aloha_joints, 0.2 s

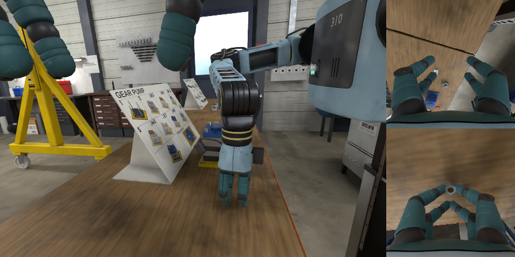R joints 82 -4 -104 96 -99 78 21, 306 107 27, 0 0 -100, -16 -99 0, 11, tips 18 -13 130, 19 14 130, -19 4 130, -19 -7 130. L joints 120 80 -90 110 -75 115 -131, 380 377 310, 0 0 -100, -96 -27 0, 57, tips 18 37 131, 19 -36 131, -19 -37 131, -19 37 131. Torso joints 753. Base. Camera 311 475 294, 21 -94 -27, -98 -21 -5
[2.086, 1.402, -1.579, 1.927, -1.301, 2.006, -2.283, 0.51, 0.018, 0.037, 0.131, 0.019, -0.036, 0.131, -0.019, -0.037, 0.131, -0.019, 0.037, 0.131, 1.440, -0.071, -1.816, 1.678, -1.733, 1.353, 0.369, 0.10, 0.018, -0.013, 0.130, 0.019, 0.014, 0.130, -0.019, 0.004, 0.130, -0.019, -0.007, 0.130, 0.753, 0.000, 0.000, 0.000]

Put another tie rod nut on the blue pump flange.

[2.086, 1.402, -1.579, 1.927, -1.301, 2.006, -2.283, 0.52, 0.018, 0.037, 0.131, 0.019, -0.037, 0.131, -0.019, -0.037, 0.131, -0.019, 0.037, 0.131, 1.449, -0.067, -1.806, 1.688, -1.723, 1.363, 0.371, 0.00, 0.018, -0.001, 0.125, 0.019, -0.006, 0.121, -0.019, -0.014, 0.119, -0.019, 0.012, 0.119, 0.753, 0.000, 0.000, 0.000]
